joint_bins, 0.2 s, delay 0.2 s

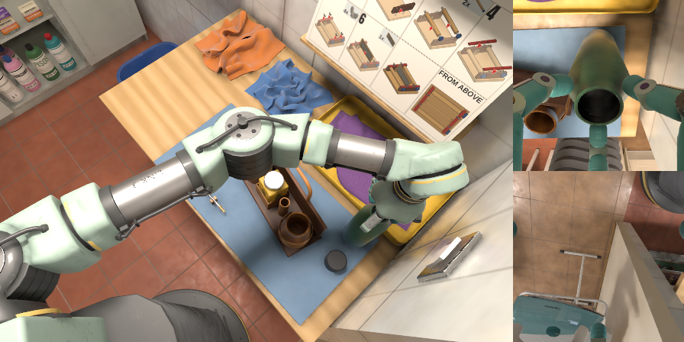R joints 93 76 -76 117 -130 132 83, 381 -410 283, 0 0 -100, 0 100 0, 142, tips 0 -82 147, 71 41 147, -71 41 147. L joints 88 16 -81 54 -136 117 -41, 643 138 208, 0 0 -100, 76 -65 0, 50, tips 0 32 147, 29 -17 147, -29 -17 147. Torso joints 430. Base. Camera 331 43 891, 14 38 -92, 93 -36 0

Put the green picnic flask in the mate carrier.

128 128 128 128 128 128 128 255 128 128 128 128 128 128 128 128 128 128 128 128 128 128 128 128 38 128 115 121 112 137 118 144 137 118 128 128 128 128
